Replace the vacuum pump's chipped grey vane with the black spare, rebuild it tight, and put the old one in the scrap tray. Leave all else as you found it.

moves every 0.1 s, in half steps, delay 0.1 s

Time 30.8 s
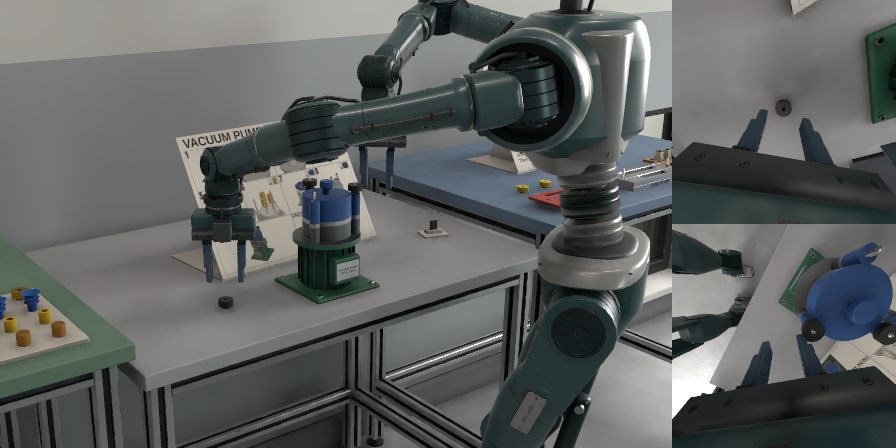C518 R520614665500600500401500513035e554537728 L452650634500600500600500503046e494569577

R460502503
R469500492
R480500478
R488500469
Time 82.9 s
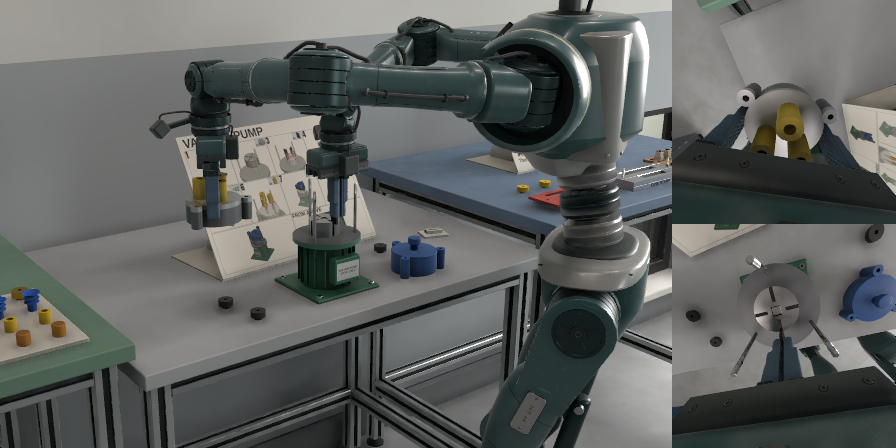C518 R502625653500600500580500560003e544552713 L451610616500600500489500599093e496547557

hold
hold
R502508500
R502516500
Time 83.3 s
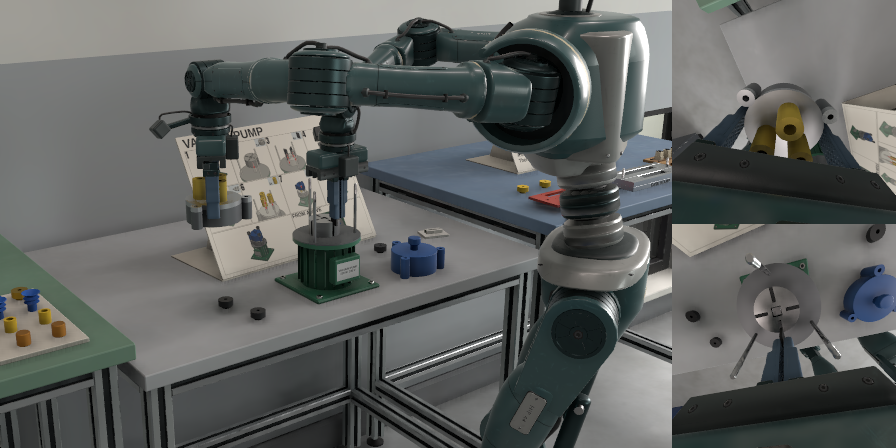C518 R502626653500600500580500560003e544552713 L451610616500600500489500599093e496547557

R500520500
R500522500
R500520500
R500514500
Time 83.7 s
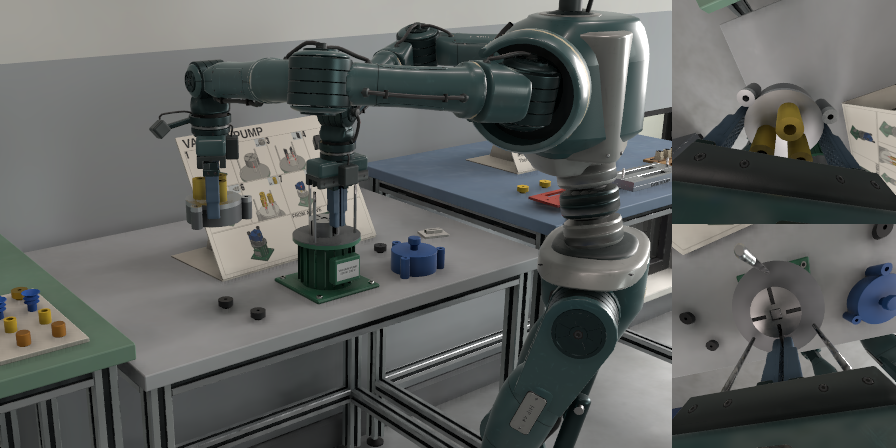C518 R502631653500600500580500559003e543554712 L451610616500600500489500599093e496547557

R502508500
R502502500
R502500500
hold
R502500500498500500517
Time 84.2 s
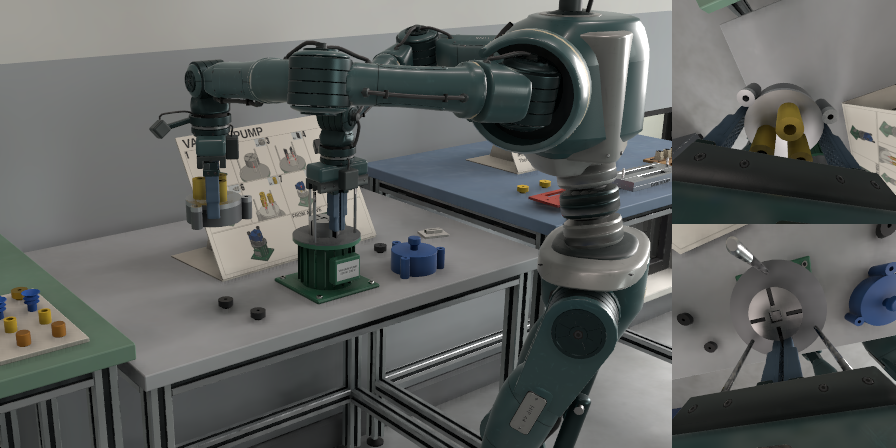C518 R502632653500600500580500559003e543555712 L451610616500600500489500599093e496547557

hold
R502500500500500500500
hold
R500494500
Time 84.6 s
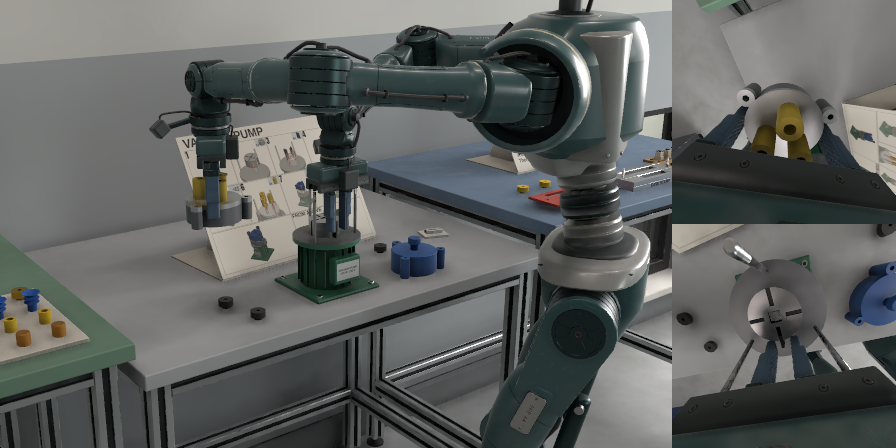C518 R502632653500600499580500559020e543555713 L451610616500600500489500599093e496547557

R500474500
R500450500 L502490500
R500426502 L506472504
R502410500 L513454513
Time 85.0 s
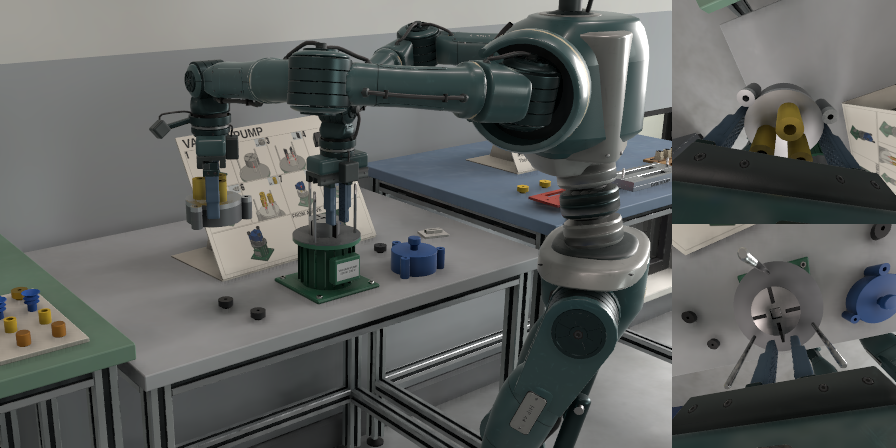C518 R502627653500600500580500560020e544553713 L451610616500600500489500599093e496547557

R502398500e510440507 L536454535
R506402504500500500530 L558470554
R525422518 L571482567
R550454536 L573490570
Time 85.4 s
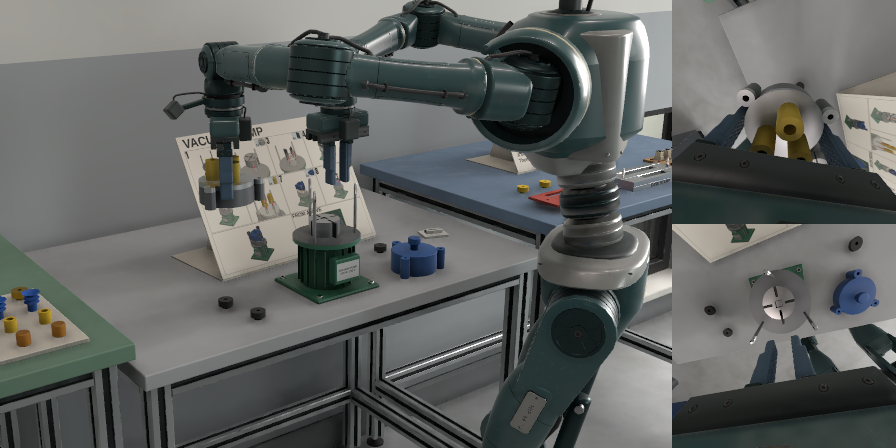C518 R502606654500600500580501559026e545541715 L458603623500600500488500599093e496543558

R566496551 L573492570
R576526556 L573492570
R582540558 L575492570
R582542558 L573492568
